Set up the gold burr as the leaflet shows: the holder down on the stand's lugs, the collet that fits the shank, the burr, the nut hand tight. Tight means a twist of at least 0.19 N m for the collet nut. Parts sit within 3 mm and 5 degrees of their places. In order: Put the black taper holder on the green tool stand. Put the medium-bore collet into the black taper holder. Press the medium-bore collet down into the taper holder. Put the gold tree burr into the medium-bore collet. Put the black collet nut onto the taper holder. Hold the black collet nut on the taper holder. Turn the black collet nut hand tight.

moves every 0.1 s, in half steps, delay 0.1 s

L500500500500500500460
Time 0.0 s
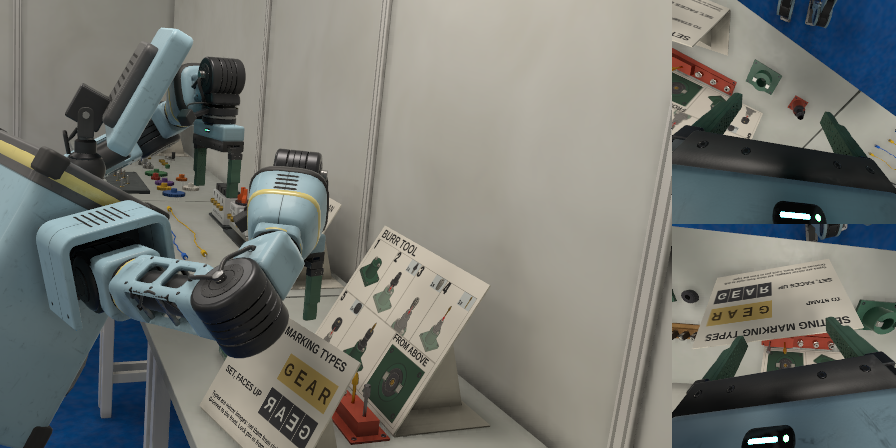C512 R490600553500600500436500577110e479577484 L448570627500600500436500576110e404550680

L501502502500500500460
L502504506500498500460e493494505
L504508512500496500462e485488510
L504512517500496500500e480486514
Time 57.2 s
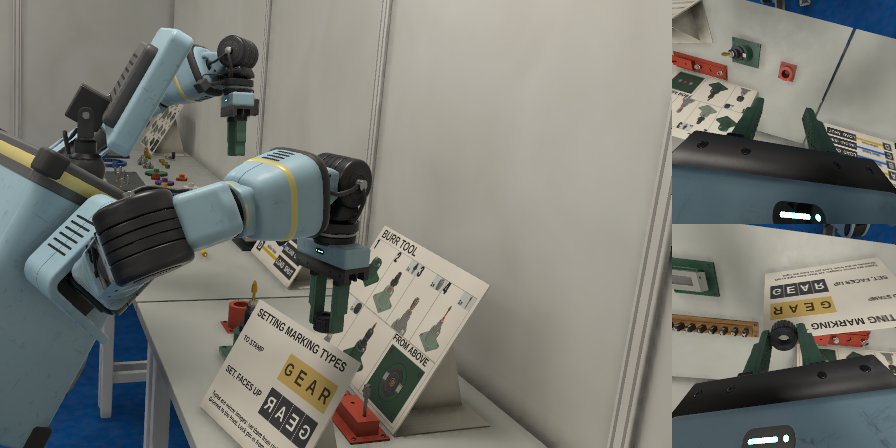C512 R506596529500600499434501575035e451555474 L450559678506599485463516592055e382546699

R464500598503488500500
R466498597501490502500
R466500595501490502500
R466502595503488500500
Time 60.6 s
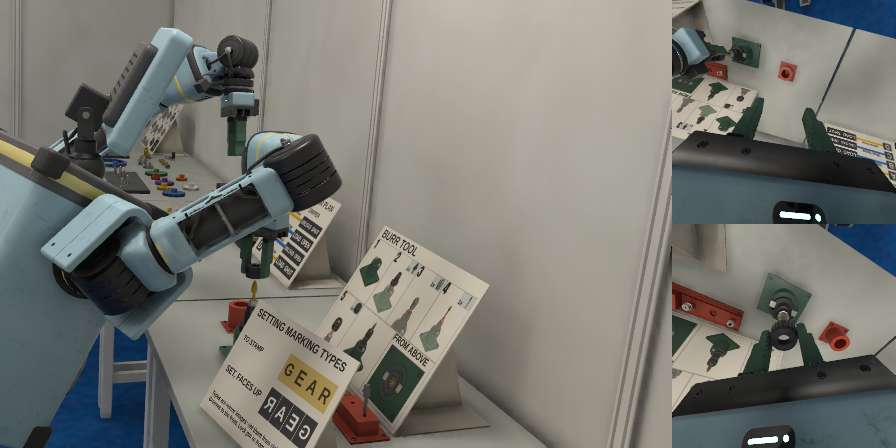C512 R470609624500600500414500550035e492544550 L450559678506599485463516592055e382545699

R501508502
R501510502
R500510500
R500508500
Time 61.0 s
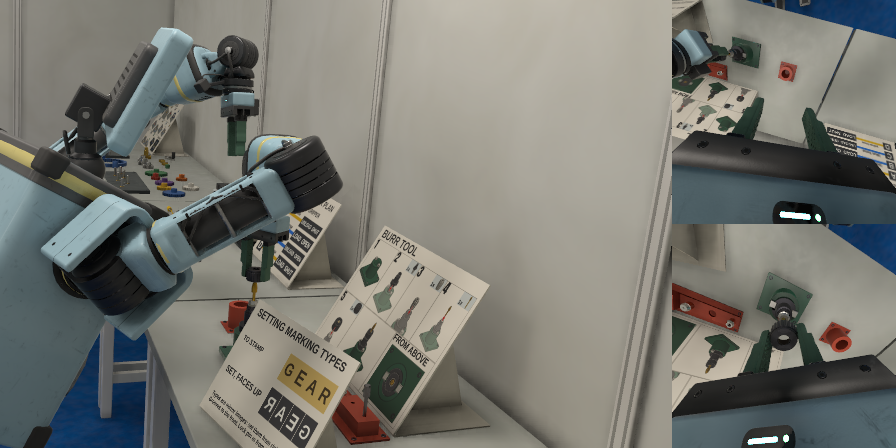C512 R471611624500600500414500550035e493545550 L450559678506599485463516592055e382545699

R500508500
R500510500e508512501
R500510500e513520501
R500510500e511520502
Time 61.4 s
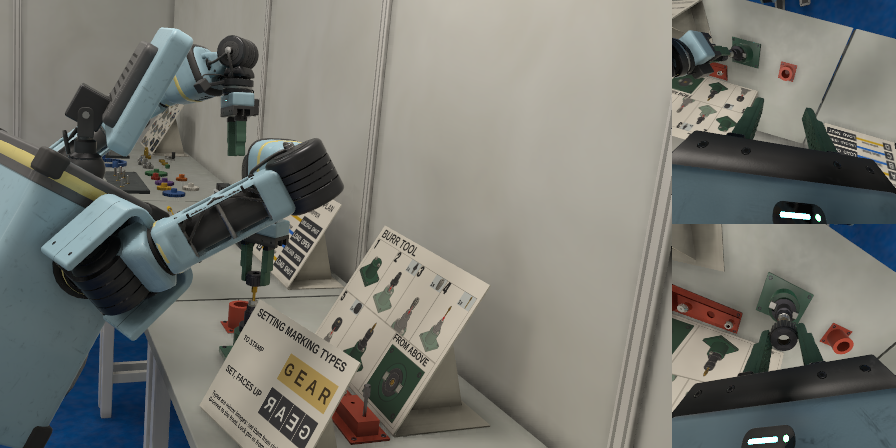C512 R471613624500600500414500550035e494546551 L450559678506599485463516592055e382545699

R500510500e508514501
R500508500e504508502
R500508500
R500510500
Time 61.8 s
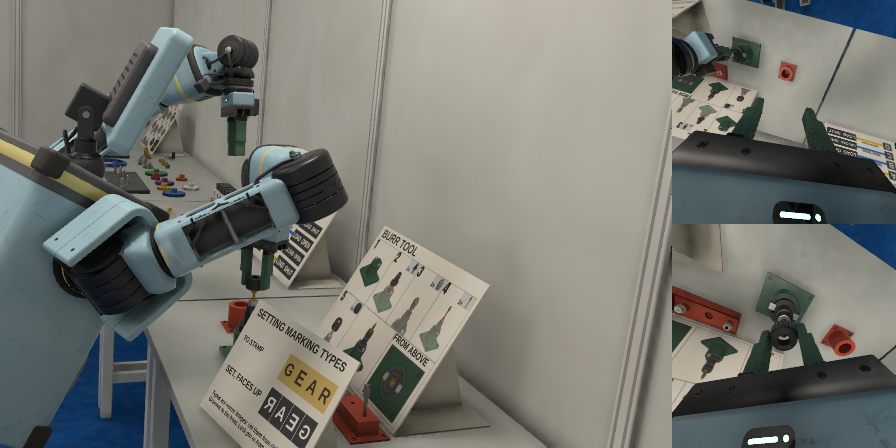C512 R471615624500600500414500550035e496549551 L450559678506599485463516592055e382545699

R500510500
R500510500
R500510500
R500510500
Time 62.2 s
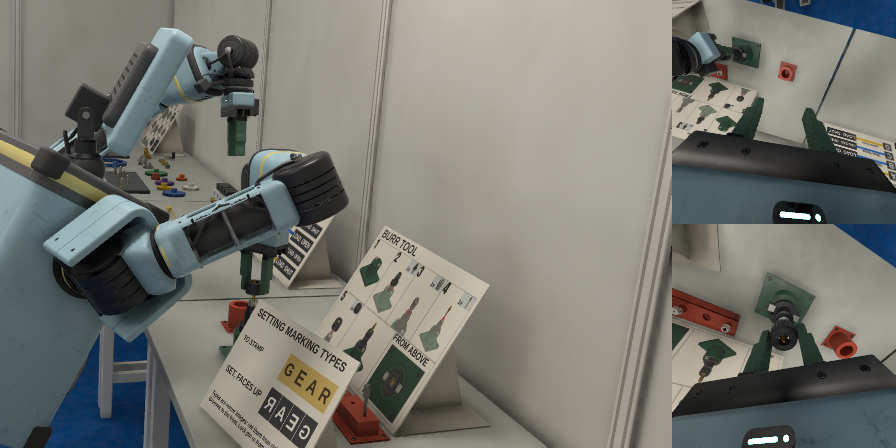C512 R471617624500600500414500550035e496550552 L450559678506599485463516592055e382545699

R500510500
R500510500
R500508500
R500508500
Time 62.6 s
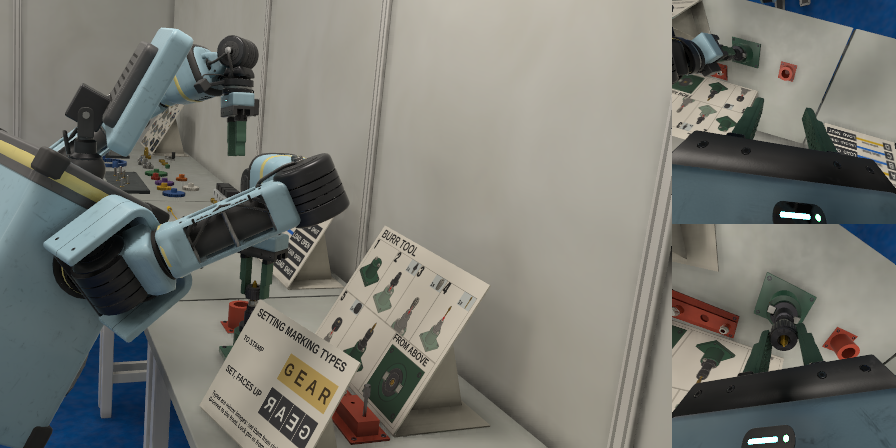C512 R471620624500600500414500550035e496551552 L450559678506599485463516592055e382546699

R499510498
R499508498
R500506500
hold
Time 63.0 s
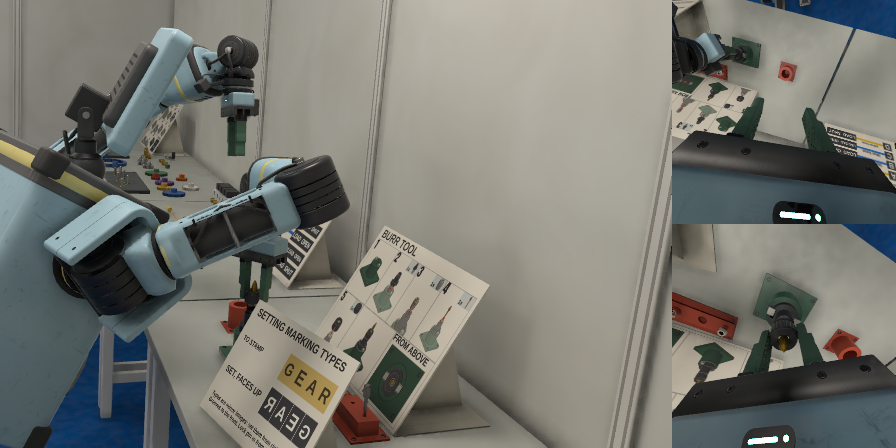C512 R471622624500600500414500550035e497552552 L450559678506599485463516592055e382546699

R500502500
R500502500
R500504500
hold
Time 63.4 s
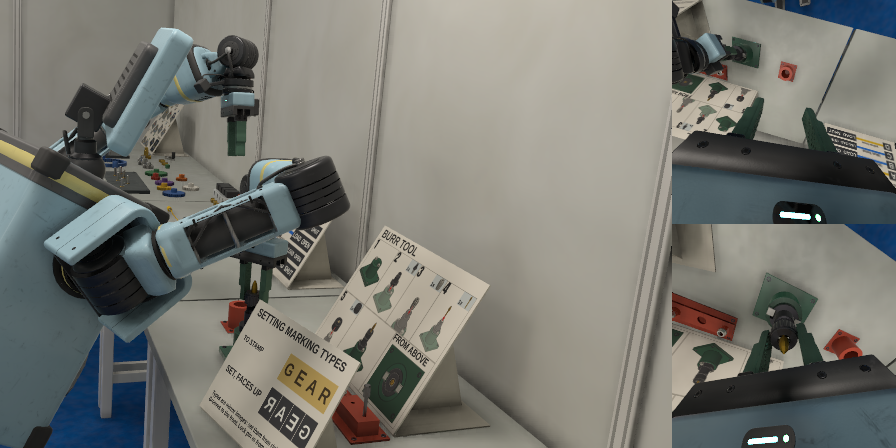C512 R471622624500600500414500550035e497552552 L450559678506599485463516592055e382546699

R500502500
R500504500
hold
R500502500
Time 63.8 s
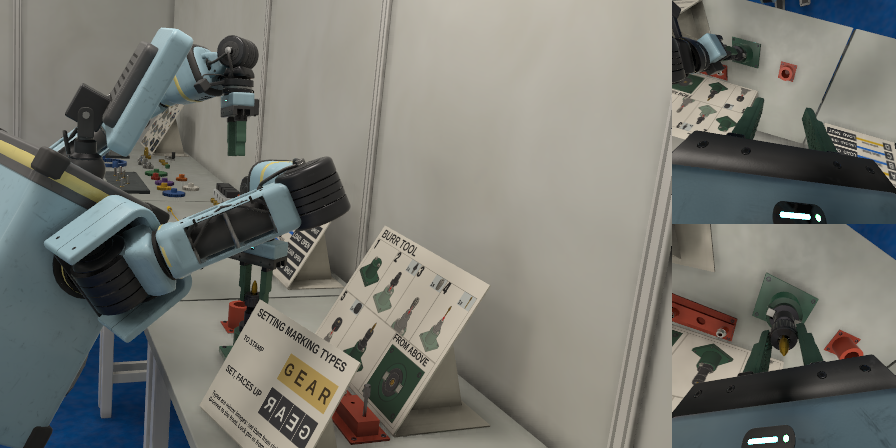C512 R471623624500600500414500550035e497552553 L450559678506599485463516592055e382546699

R500502500
R500504500
hold
R501504502
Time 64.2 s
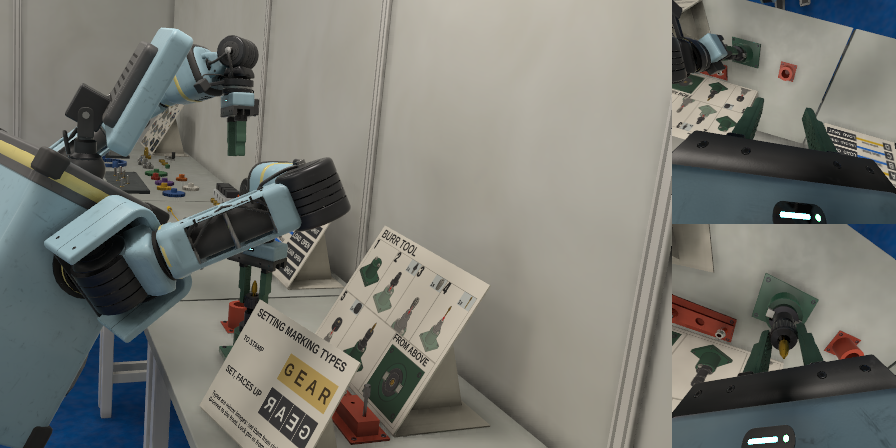C512 R471624624500600500414500550035e497552553 L450559678506599485463516592055e382545699

hold
R500500500
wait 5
R501500502500500500504
hold
hold
hold
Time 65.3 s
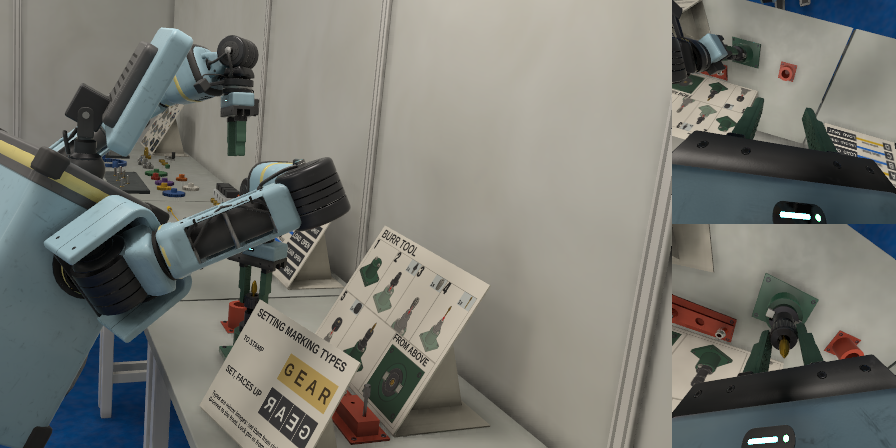C512 R471624624500600500414500550035e497552553 L450559678506599485463516592055e382546699

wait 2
R501500502500502500500
R501500502500514500500
R500500500502524499500
R500500500502530499500
R500500500500532500500
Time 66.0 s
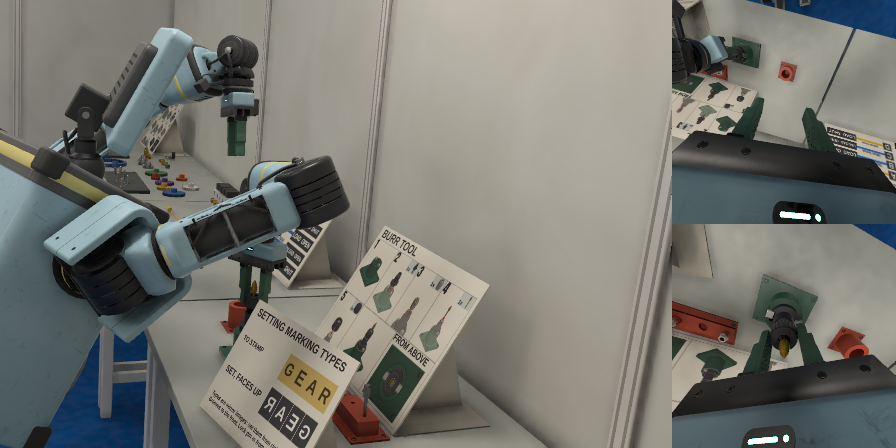C512 R471624624500600500419500558035e496551553 L450559678506599485463516592055e382546699

R501500502500530500500
R501500502500530500500
R501500502500530500500
R501500502500530500500
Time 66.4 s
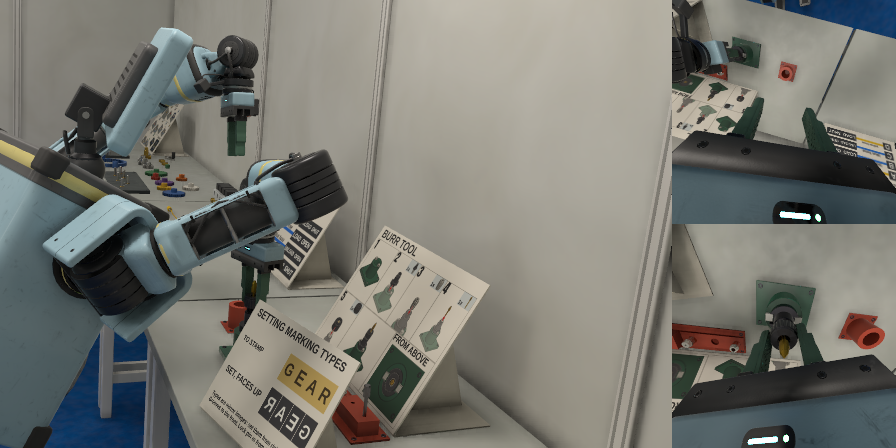C512 R471624624500600500435500576035e495549553 L450559678506599485463516592055e382546699

R501500502500530500500
R500500500500530500500
R500500500500530500500
R501500502500530500500
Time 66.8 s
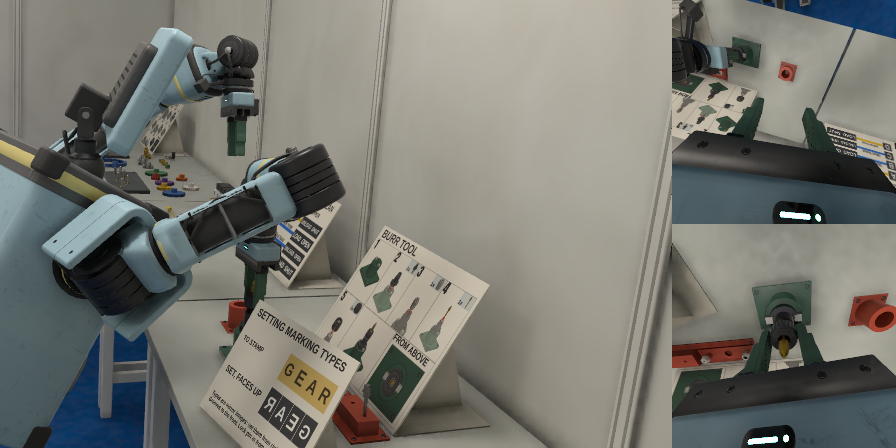C512 R471624624500600500454500589035e494547553 L450559678506599485463516592055e382546699

R501500502500530500500
R501500502500530500500
R501500502500530500500
R501500502500530500500
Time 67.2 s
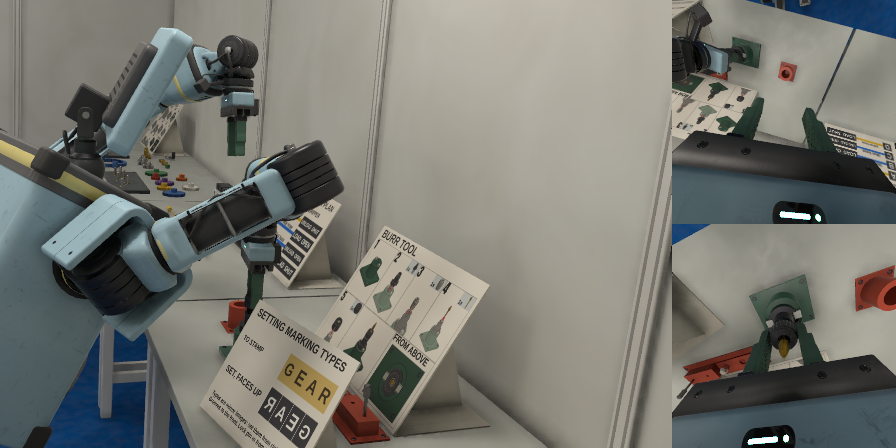C512 R471624624500600500476500597035e494547554 L450559678506599485463516592055e382546699

R501500502500530500500
R501500502502528499500
R501500502502516499500
hold
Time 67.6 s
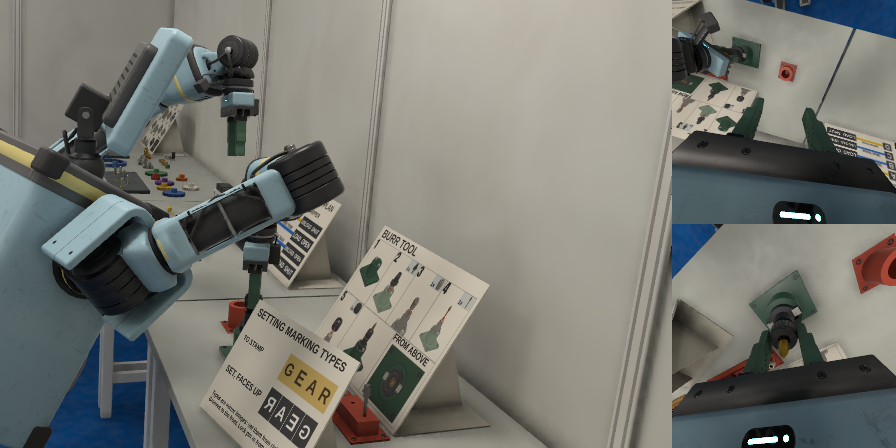C512 R471624624501600500498500600035e494547554 L450559678506599485463516592055e382546699

R501500502
hold
R501500502500506500500
R501500502501528502500
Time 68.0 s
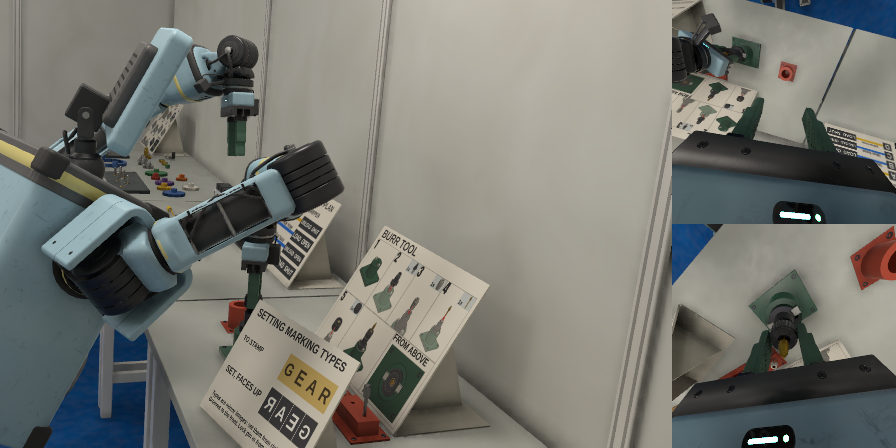C512 R471624624501600500501500600035e494547553 L450559678506599485463516592055e382546699

R501500502501550502500
R501500502500558500500
R501500502502560499500
R501500502502544499500
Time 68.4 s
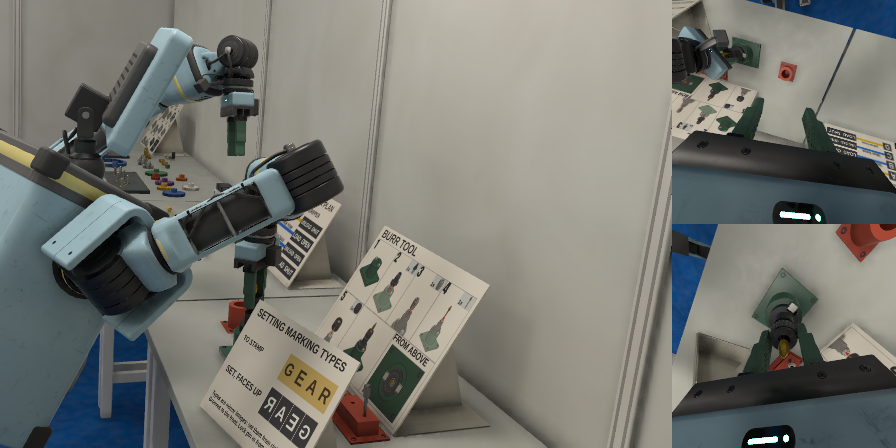C512 R471624624500600500537500593035e493546554 L450559678506599485463516592055e382546699

R501500502500520500500
hold
hold
R500500500500500500519
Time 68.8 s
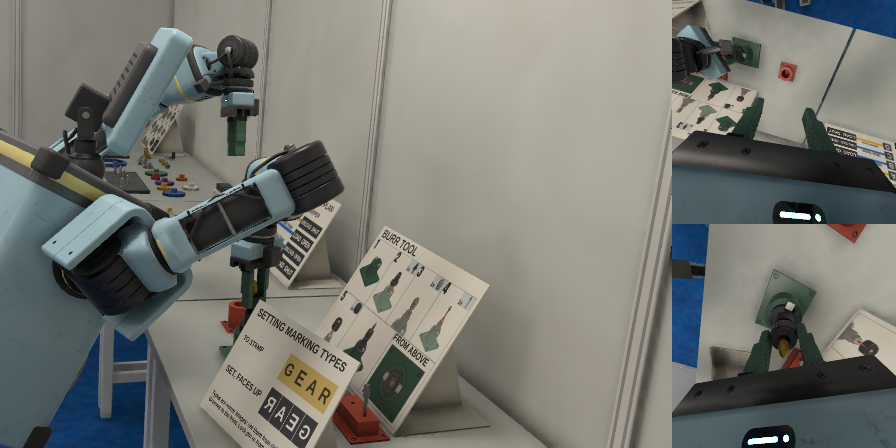C512 R471624623500600500550500586035e494547554 L450559678506599485463516592055e382546699

hold
hold
hold
hold
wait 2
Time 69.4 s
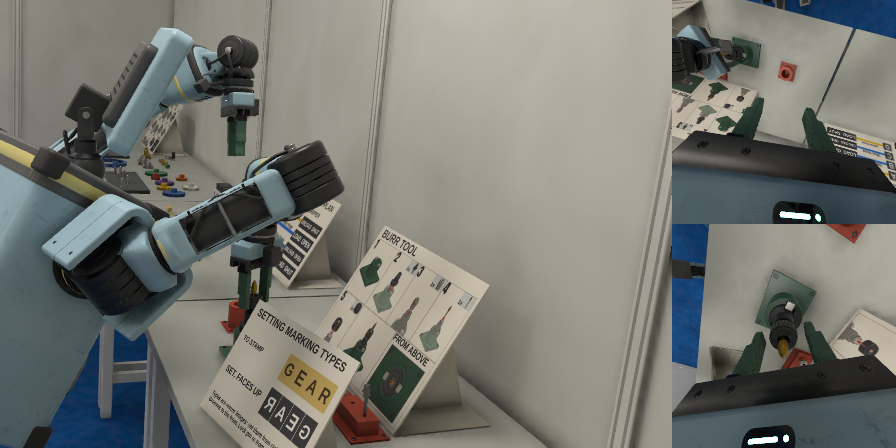C512 R471624623500600500550500586054e494547554 L450559678506599485463516592055e382546699

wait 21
R500500500500516500500e512520499
R500500500500532500500e513524498
R500500500500538500500
R500500500500538500500e500500500
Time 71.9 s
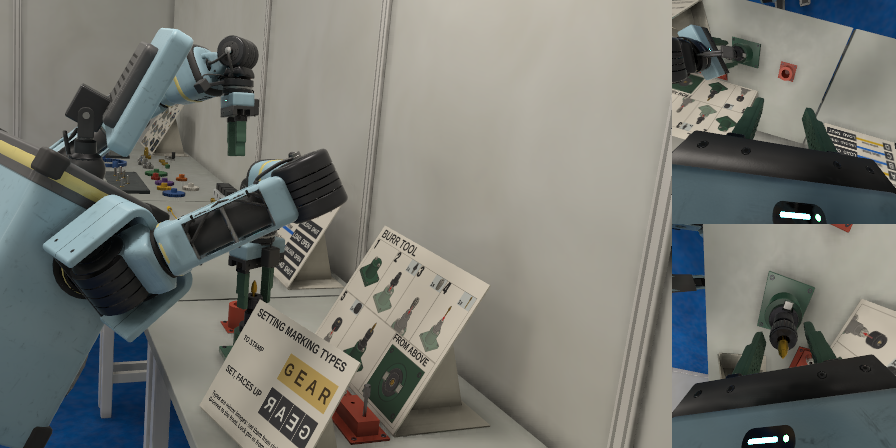C512 R471624623500600500563500577054e495549553 L451559678506599485463516592055e382546699

R498500501500538500500
R500500500500534500500e502502499
R500500500500520500500
R500500500
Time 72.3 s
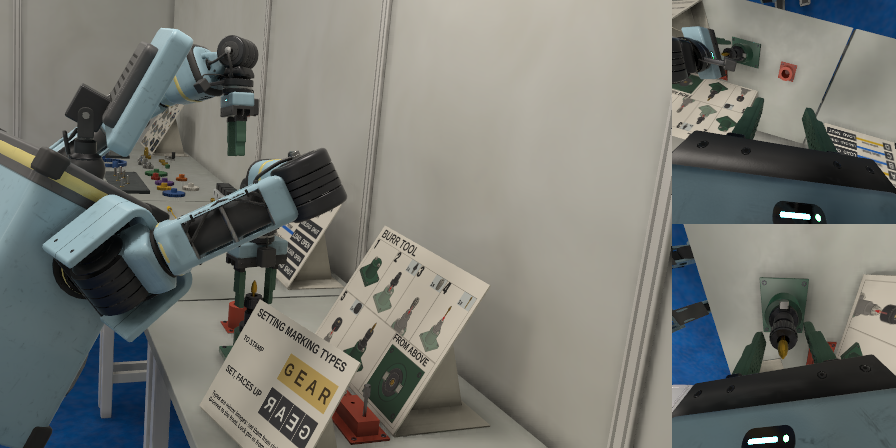C512 R471624623500600500581500558054e495549553 L450559678506599485463516592055e382546699

R500500500500502500500
hold
hold
R500500500500498500494
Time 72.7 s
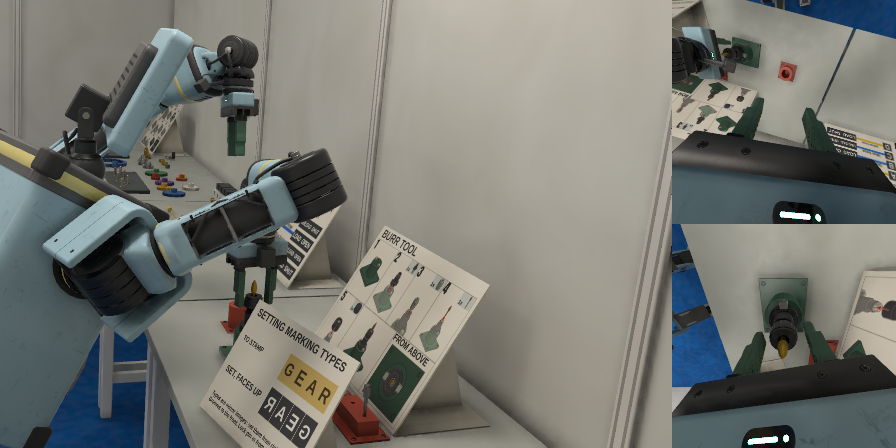C512 R471624623500600500582500557054e495549553 L450559678506599485463516592055e382546699

hold
R500500500500500500494
R500500500500500500494
R500500500500500500494
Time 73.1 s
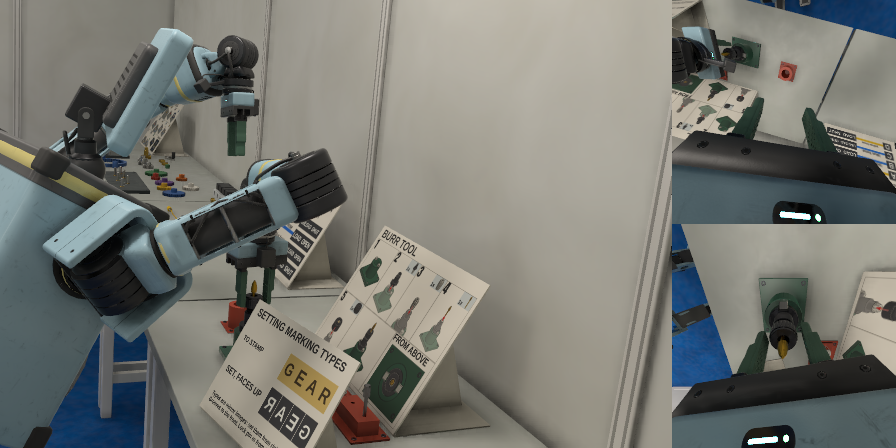C512 R471624623500600500582500557042e495549553 L450559678506599485463516592055e382546699

R500500500500500500494
R500500500500500500494
R500500500500500500494
hold
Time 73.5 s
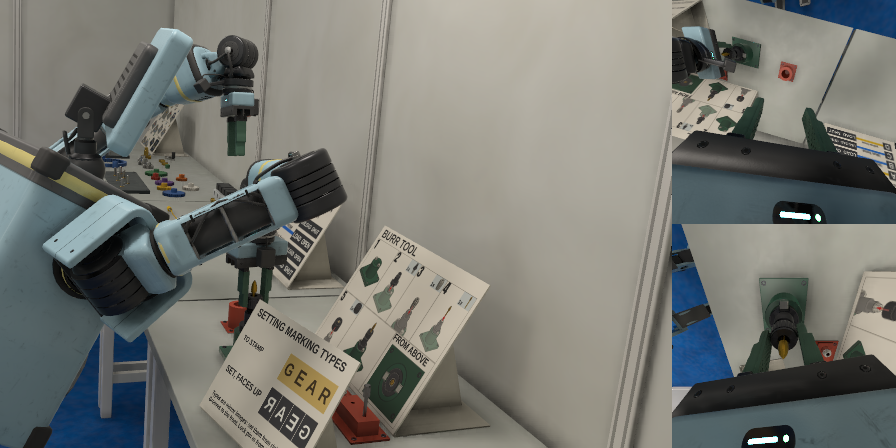C512 R471624623500600499582500557035e495549553 L450559678506599485463516592055e382546699

R501500502500500500494
hold
hold
R500500500
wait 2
R500500500500508500500
R502500499500514500500
R500500500500500500500
hold
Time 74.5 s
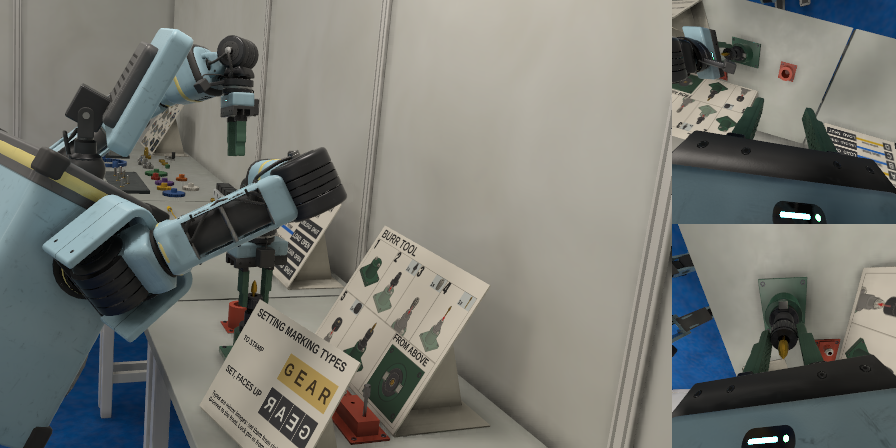C512 R471624623500600500585500553035e495549553 L450559678506599485463516592055e382546699

hold
hold
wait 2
R500500500500506500500
R502500499500508500500
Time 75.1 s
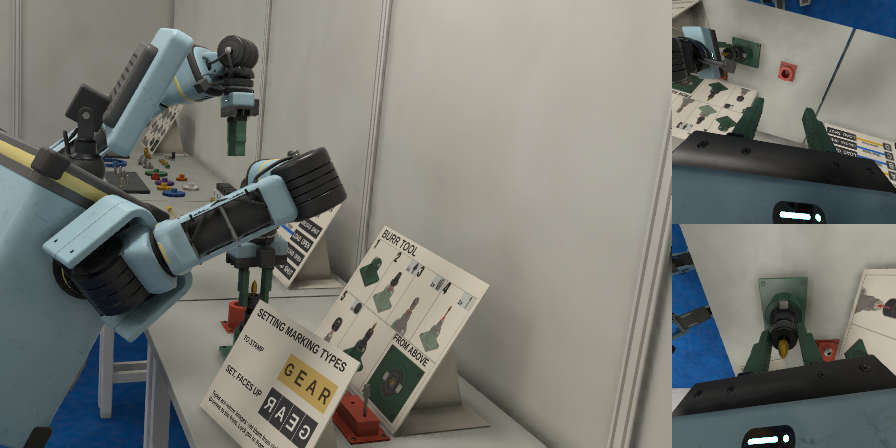C512 R471624623500600500583500555035e495549553 L450559678506599485463516592055e382546699

hold
R500500500500498500500
hold
hold
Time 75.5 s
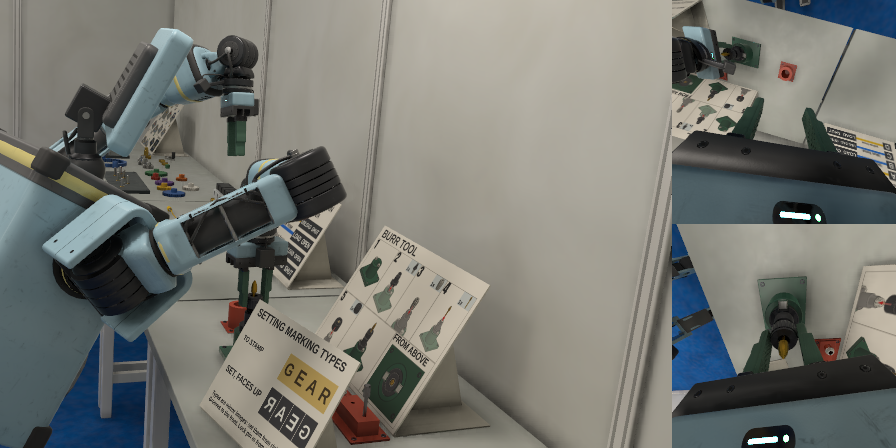C512 R471624623500600500585500553035e495549553 L450559678506599485463516592055e382546699

hold
hold
R500500500500500500519
hold
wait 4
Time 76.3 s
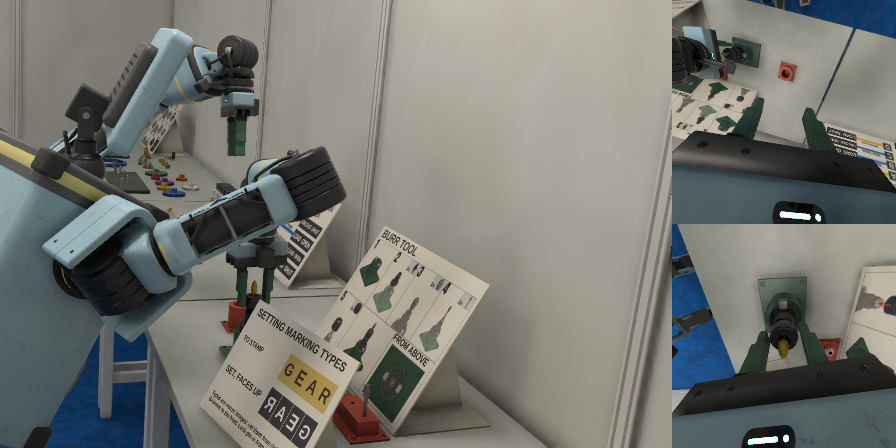C512 R471624623500600500585500553049e495549553 L450559678506599485463516592055e382546699

hold
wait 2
R500500500500478500500
R500500500500438500500
R500500500500422500500
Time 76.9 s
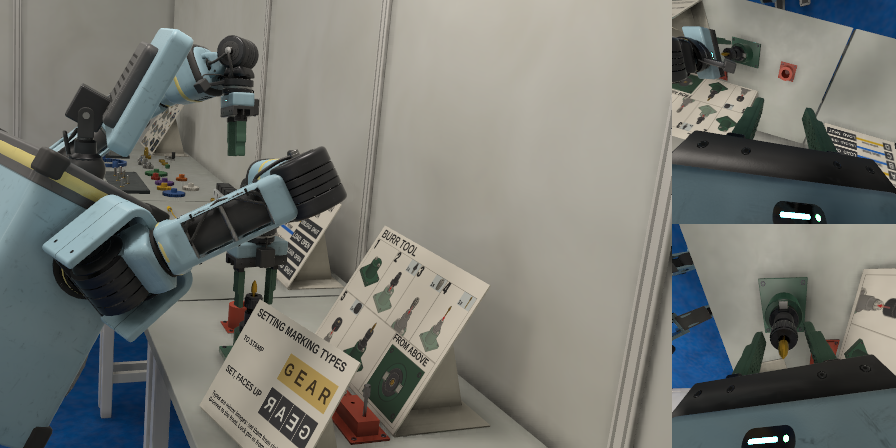C512 R471624623500600500581500559054e495549553 L450559678506599485463516592055e382546699

R500500500500450500500
R500500500500484500500
R501500502
R501500502500500500500
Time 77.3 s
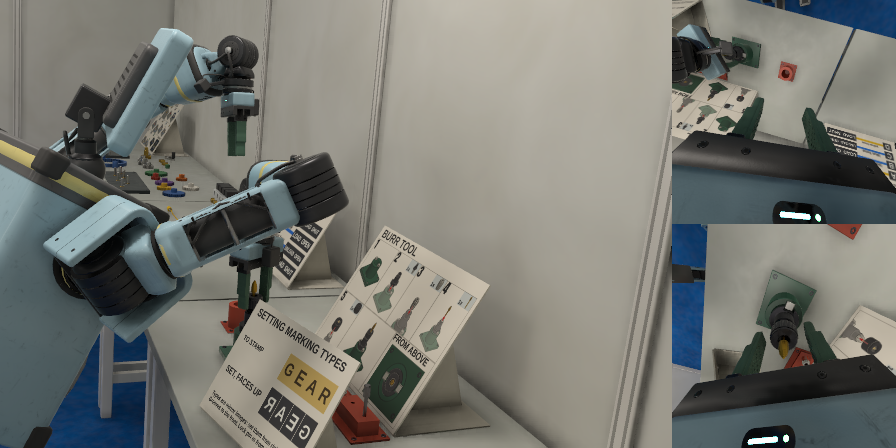C512 R471624623500600500553500585054e496551553 L450559678506599485463516592055e382546699

hold
hold
R500500500500500500494
hold
R500500500500500500494
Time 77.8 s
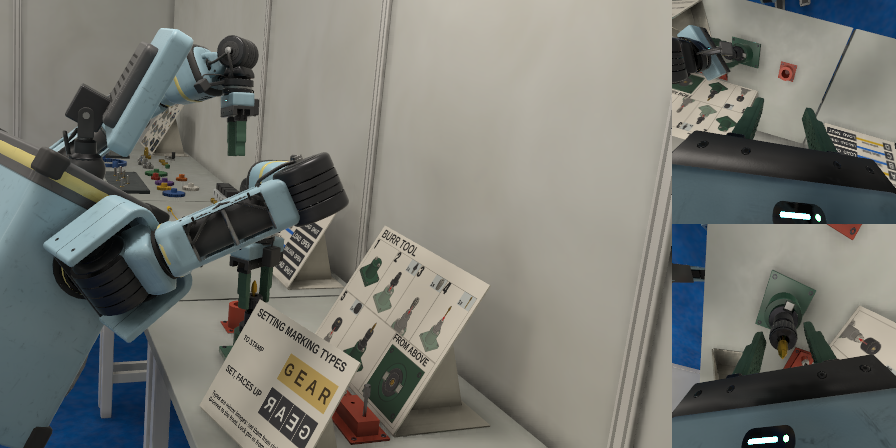C512 R471624624500600500553500585048e496551553 L450559678506599485463516592055e382546699

hold
R500500500500500500494
hold
R500500500500500500494
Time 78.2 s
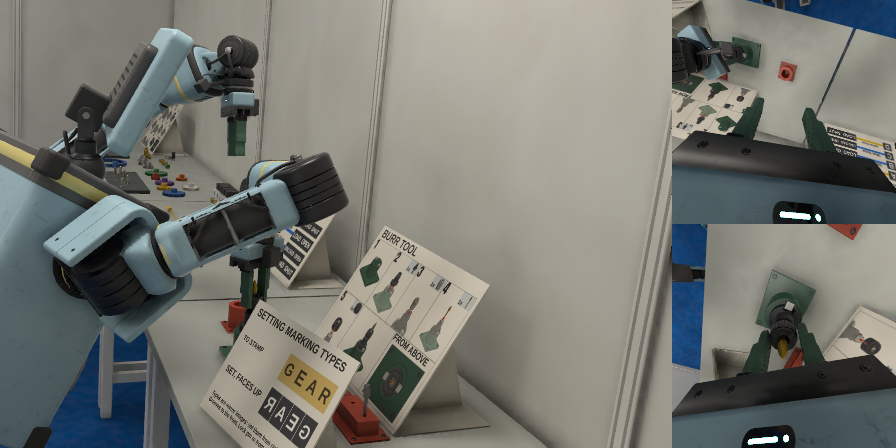C512 R471624623500600500553500585036e496551553 L450559678506599485463516592055e382546699

hold
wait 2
R500500500500500500494
hold
hold
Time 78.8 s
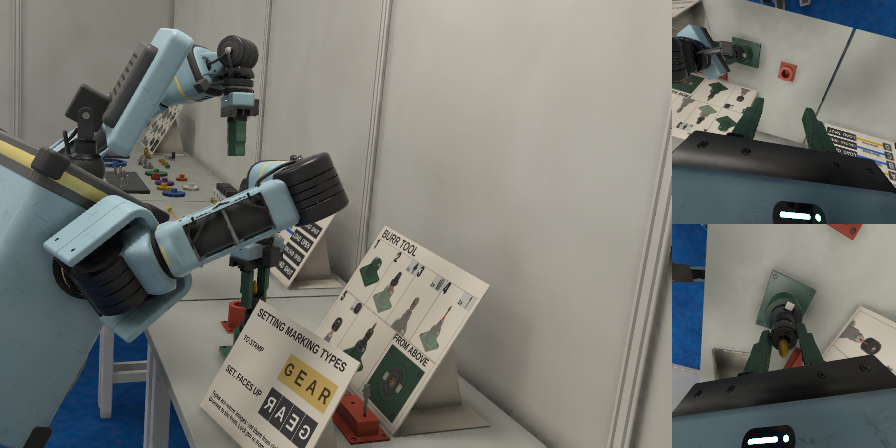C512 R471624623500600500553500585035e496551553 L450559678506599485463516592055e382546699

hold
R500500500500506500500
R500500500500526500500
R500500500500544500500
R500500500500546500500
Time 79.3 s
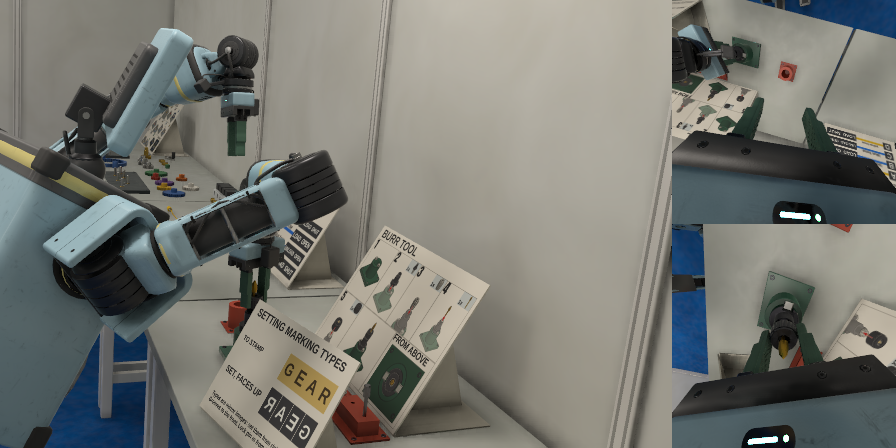C512 R471624623500600500564500577035e496550553 L450559678506599485463516592055e382546699

R500500500500528500500
hold
hold
R500500500500500500519
